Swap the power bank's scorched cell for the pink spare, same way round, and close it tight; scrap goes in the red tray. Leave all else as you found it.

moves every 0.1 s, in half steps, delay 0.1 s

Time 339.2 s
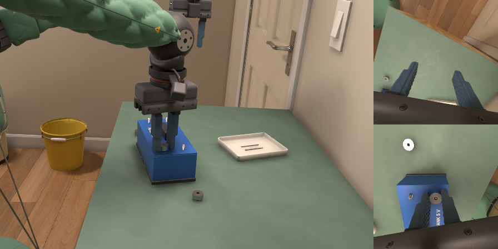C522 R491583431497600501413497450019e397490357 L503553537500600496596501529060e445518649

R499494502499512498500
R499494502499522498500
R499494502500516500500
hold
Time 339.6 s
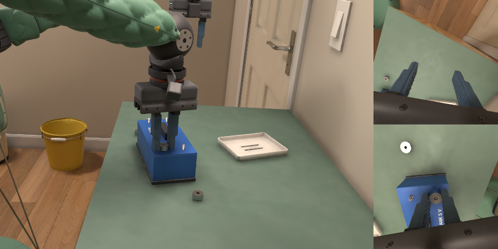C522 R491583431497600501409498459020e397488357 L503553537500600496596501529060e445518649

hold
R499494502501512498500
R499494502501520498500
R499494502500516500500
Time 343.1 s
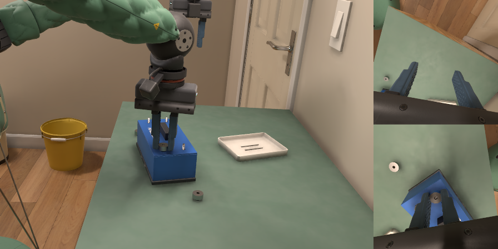C522 R492583432498600502400498508018e396481363 L503553537500600496596501529060e445518649

R498496501500504500500
R498496501499512498500
R498496501499520498500
R498496501500516500500
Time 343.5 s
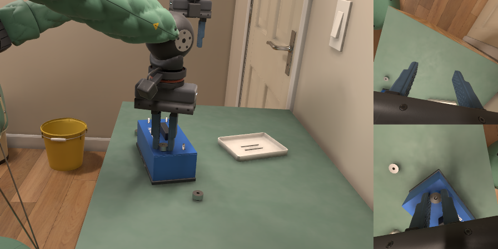C522 R492583432499600503401498513018e396480363 L503553537500600496596501529060e445518649

hold
hold
R498496501500512500500
R498496501500522500500
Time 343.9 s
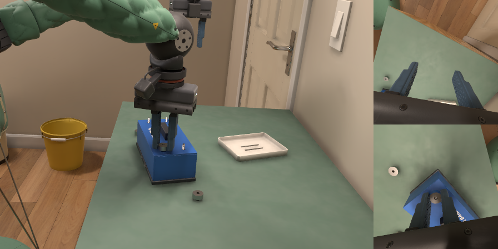C522 R492583432498600503402498519018e396480364 L503553537500600496596501529060e445518649

hold
R498496501498508501500
hold
hold
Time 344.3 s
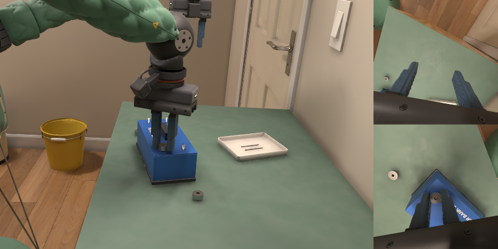C522 R492583432498600503404498528018e396478365 L503553537500600496596501529060e445518649

R498496501500512500500
R498496501500522500500
hold
hold
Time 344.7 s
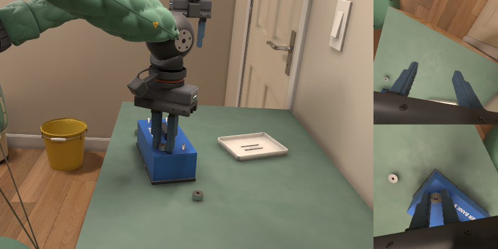C522 R492583432499600503407498536018e396477366 L503553537500600496596501529060e445518649

R498496501500504500500
hold
hold
R499496502499512498500
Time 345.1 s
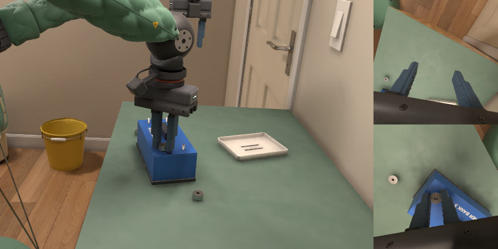C522 R492583432499600503407497537018e396477367 L503553537500600496596501529060e445518649

R499496502499522498500e518494512
R499496502500518500500e517498510
hold
hold
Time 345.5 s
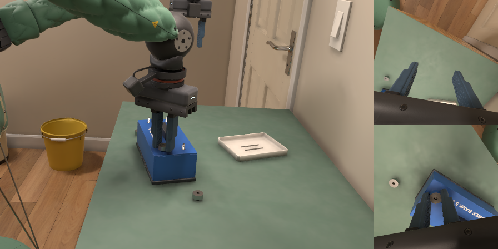C522 R493583432499600503411498546018e396475367 L503553537500600496596501529060e445517649

hold
R498496501500502500514
R498496501500502500510
hold
hold
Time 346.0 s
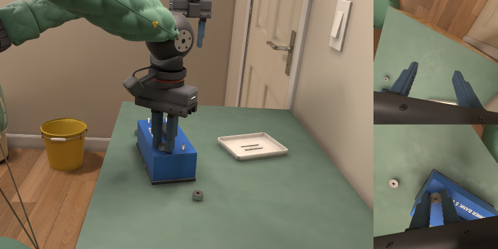C522 R493583432499600503411498546028e395475367 L503553537500600496596501529060e445518649

hold
hold
R494496502498496499500
R496496501499480498500
R497496503500460500500
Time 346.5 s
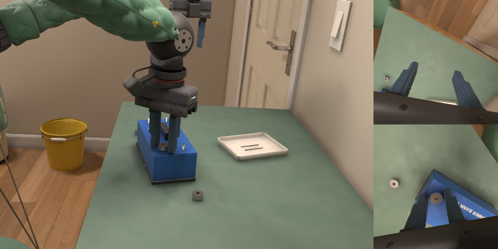C522 R493583432499600503411498546028e395475368 L503553537500600496596501529060e445518649

R499498502500436500500
R498498501500418500500
R498498501500410500500
R498496501500406500500
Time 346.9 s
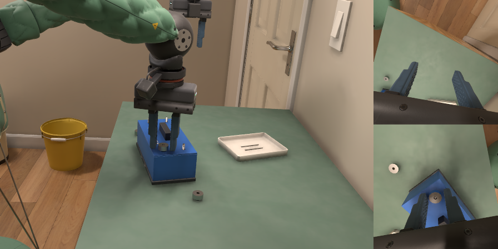C522 R492583432498600503400498503028e396482361 L503553537500600496596501529060e445518649

R497496503500408500500
R497498503500408500500
R499498502500406500500
R498496501500408500500
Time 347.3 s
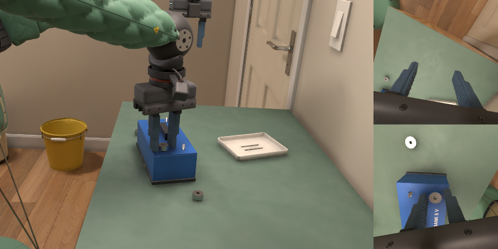C522 R491583430497600501422498438028e397492355 L503553537500600496596501529060e445518649

R498496501500406500500
R496496501500410500500
R496496501500428500500
R499496502499446498500
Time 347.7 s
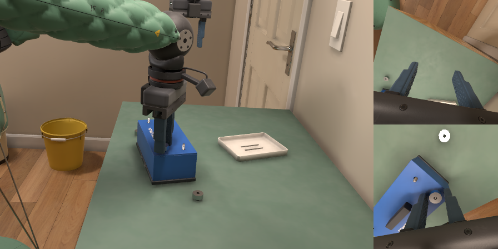C522 R491583429497600499479498402028e398500350 L503553537500600496596501529060e445518649

R499498502500472500500
hold
hold
R498496501499500498471
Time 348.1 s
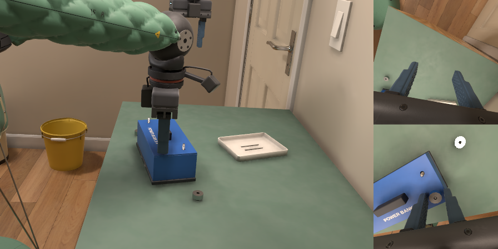C522 R491583428497600498504499400028e398502349 L503553537500600496596501529060e445518649

hold
hold
R497496503
hold
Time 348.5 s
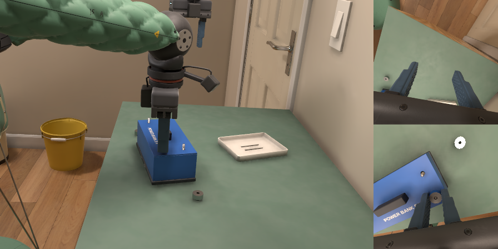C522 R491583428498600498504498400020e398502349 L503553537500600496596501529060e445518649

hold
hold
hold
R497496503498514501500
R496496501500526500500e515496508
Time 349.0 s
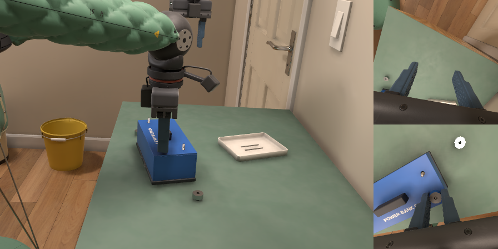C522 R491583428498600498503498400020e398502349 L503553537500600496596501529060e445518649

R497496503500520500500e514500507
hold
R499496502
hold
R499496502500504500500
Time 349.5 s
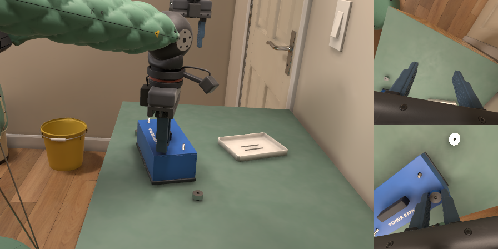C522 R491583428498600498492498400020e398501350 L503553537500600496596501529060e445518649

R499496502500514500500
R499496502500524500500
R496496501500518500500
hold
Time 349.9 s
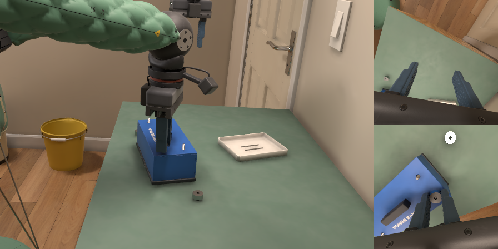C522 R491583429497600498481498402020e398500350 L503553537500600496596501529060e445518649

hold
hold
R497496503500514500500
R497496503500524500500
R499496502500518500500
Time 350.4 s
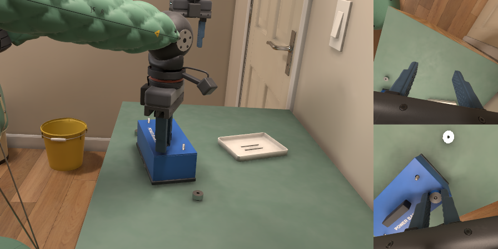C522 R491583429497600499474498404019e398499351 L503553537500600496596501529060e445518649

hold
hold
R498496501500514500500
R499496502500524500500
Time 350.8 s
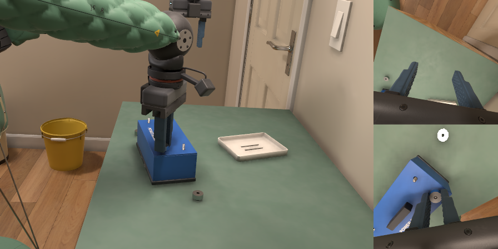C522 R491583429497600499468498405019e398499351 L503553537500600496596501529060e445518649

R499496502499518498500
hold
R497496503500502500500
hold
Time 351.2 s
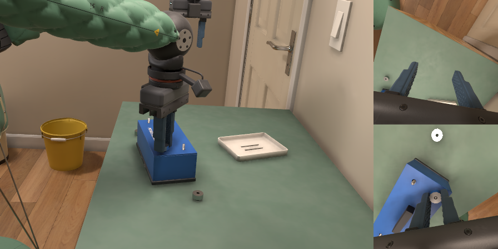C522 R491583429497600499457498410018e398497352 L503553537500600496596501529060e445518649

R497496503500502500500
R497496503500514500500
R498496501500524500500
R498496501500520500500
hold
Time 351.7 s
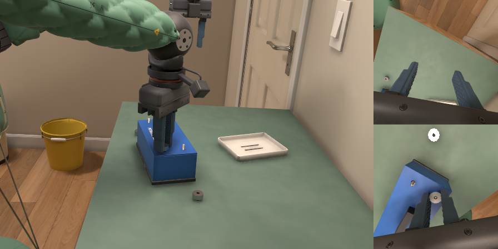C522 R491583430497600500450498413018e397496352 L503553537500600496596501529060e445518649

hold
R499496502500516500500
R499496502500526500500
R499496502500520500500
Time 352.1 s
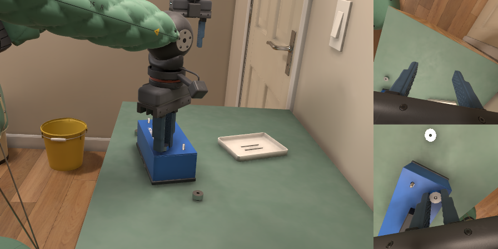C522 R491583430497600500444498417018e397496353 L503553537500600496596501529060e445518649

hold
hold
R498496501500516500500
R498496501500526500500
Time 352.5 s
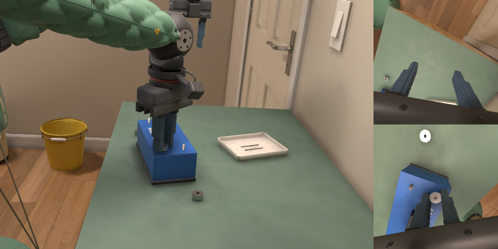C522 R491583430497600500438498422019e397495353 L503553537500600496596501529060e445518649

R498496501500522500500
hold
hold
R496496501498516499500e515498508
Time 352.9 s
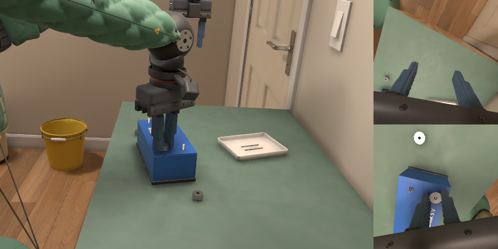C522 R491583430497600501429498430019e397493354 L503553537500600496596501529060e445518649

R496496501498526499500e513494511
R496496501500520500500e515492510
Re515496510
R498496501500504500500
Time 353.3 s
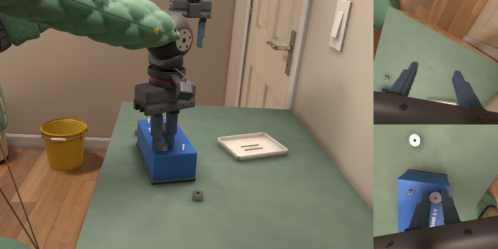C522 R491583430497600501421498438019e397493354 L503553537500600496596501529060e445517649

hold
R498496501498504501500
R496496501498516501500
R496498501500528500500
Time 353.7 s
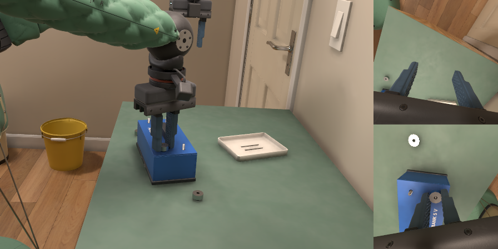C522 R491583430497600501421498439019e397492355 L503553537500600496596501529060e445518649

R496498501500522500500
hold
hold
R496496501500516500500
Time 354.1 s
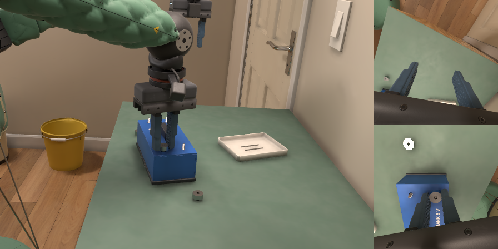C522 R491583431497600501413498450020e397490356 L503553537500600496596501529060e445518649

R496498501500528500500
R496498501498520501500
R496496501498508501500
hold
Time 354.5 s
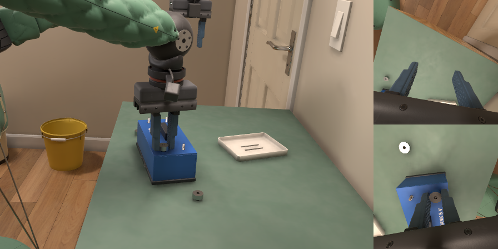C522 R491583431498600502408498461020e397489357 L503553537500600496596501529060e445518649

hold
R496496501500516500500
R496496501500528500500
R496496501500520500500
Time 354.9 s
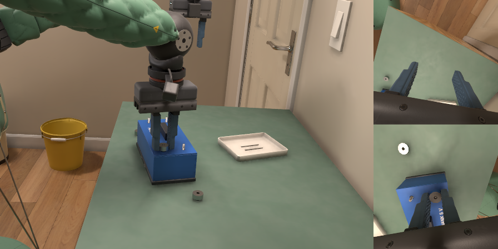C522 R491583431498600502406498466020e396488357 L503553537500600496596501529060e445518649

hold
hold
R496496499500514500500
R496496499500526500500
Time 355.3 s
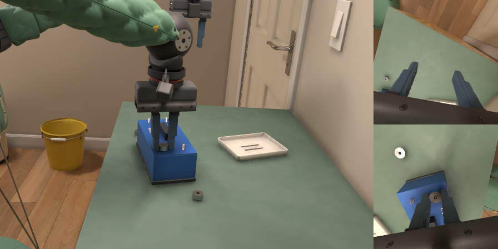C522 R491583431498600502403499475019e396487358 L503553537500600496596501529060e445518649

R496496501499520502500
hold
hold
R496496501500514500500
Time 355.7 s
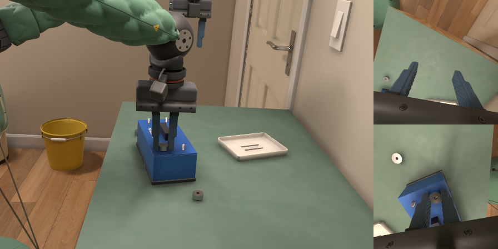C522 R491583431498600502401498487018e396485360 L503553537500600496596501529060e445518649

R496496501500526500500
R496496501500522500500
hold
hold
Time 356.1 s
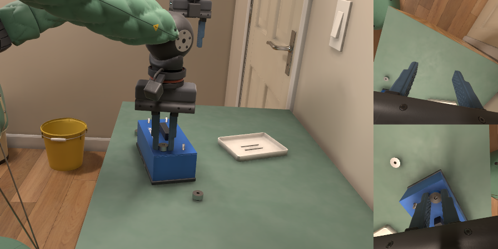C522 R492583432498600503400498498019e396483361 L503553537500600496596501529060e445518649

hold
R496496501500502500515
R496496501500502500513
hold
hold
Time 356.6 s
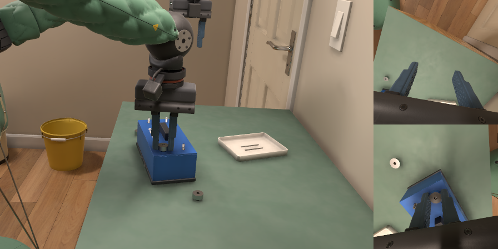C522 R492583432498600503400498499025e396483361 L503553537500600496596501529060e445518649

hold
hold
R499490502
R496478501
R496472501500496500500
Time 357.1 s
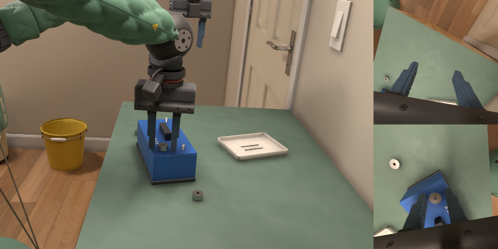C522 R491583432498600503400498500032e396483361 L503553537500600496596501529060e445518649

R498478501498488501500
R500482500498478501500
R500482500500470500500
R501480498500466500500
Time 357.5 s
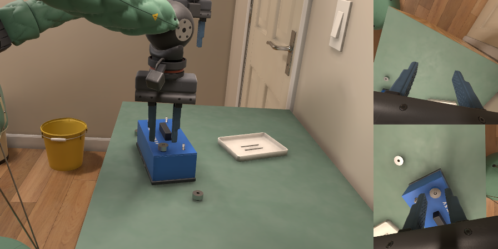C522 R491578431498600502400498491032e394483360 L503553537500600496596501529060e445518649

R507482494500464500500
R510486491500462500500
R513492488500462500500
R513494488500462500500
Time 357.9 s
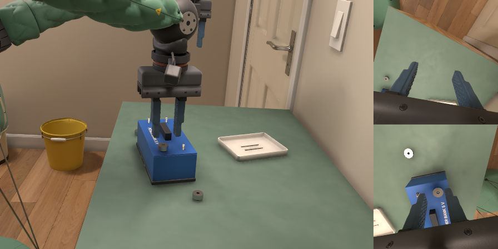C522 R493575429497600502407498464032e395487358 L503553537500600496596501529060e445518649

R515494488500462500500
R515496488499464498500
R513498486499464498500
R513498486500462500500
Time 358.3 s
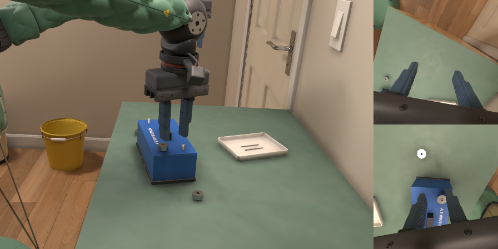C522 R496575426497600501420498440032e396491355 L503553537500600496596501529060e445518649

R513498486500462500500
R515500488500462500500e524524496
R515498488500462500500e524522498
R513500486498464501500e523518500
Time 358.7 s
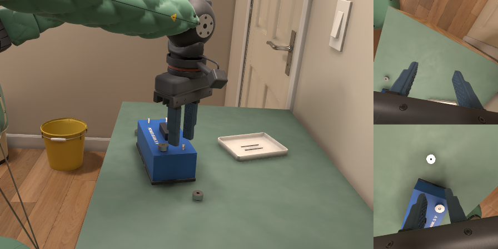C522 R500576422497600500441498420032e398496353 L503553537500600496596501529060e445518649

R515502486499464498500e523516500
R513502488499464498500e523516500
R513504486500462500500
R513508486500462500500
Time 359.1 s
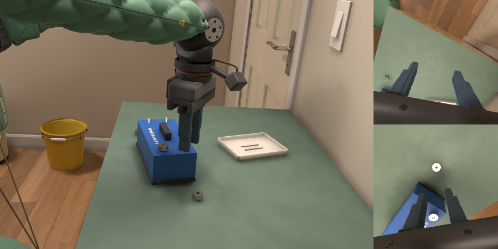C522 R503576418497600499465498406032e400499351 L503553537500600496596501529060e445517649

R511508489500464500500
R510508491500464500500
R510510491499462498500
R507512494499462498500
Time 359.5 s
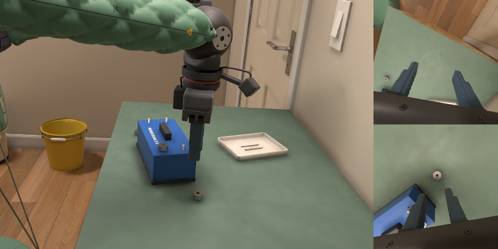C522 R507579414497600499496499400032e402504350 L503553537500600496596501529060e445517649

R505516495500462500500
R503516497500464500500
R501518498500464500500
R499520498498464501500
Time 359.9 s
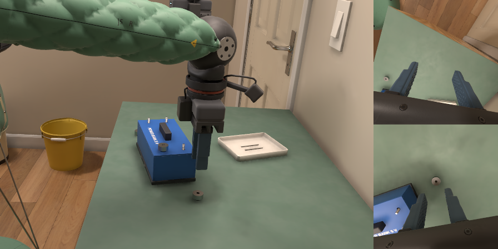C522 R509583413498600498521499402032e403506349 L503553537500600496596501529060e445517649

R500520500498462499500
R499518502499462498500
R496518501500462500500
R498518501500462500500
